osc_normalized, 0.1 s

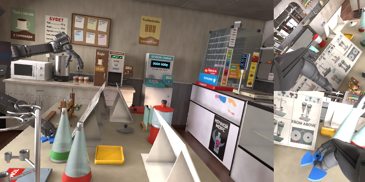R 574 -135 78, 1 50 -86, 100 0 1, 16, tips 12 24 104, 20 53 106, 6 53 105, -8 34 51, -18 33 46. L 544 164 415, 0 0 -100, -100 0 0, 81, tips 13 10 103, 18 -89 104, 3 -90 105, -11 -90 102, -24 -88 86. Base. Camera 1083 -991 508, -9 98 -17, 99 11 11

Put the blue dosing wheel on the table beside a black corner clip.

[0.000, 0.000, 0.000, 0.000, 0.000, 0.000, 0.97, 0.003, 0.006, -0.003, 0.000, 0.000, 0.000, 0.000, 0.000, 0.000, 0.000, -0.001, -0.008, 0.000, 0.000, 0.000, 0.000, 0.000, 0.000, 0.000, 0.000, 0.000, -1.00, 0.000, 0.000, 0.000, 0.000, 0.000, 0.000, 0.000, 0.000, 0.000, 0.000, 0.000, 0.000, 0.000, 0.000, 0.000, 0.000, 0.000, 0.000]
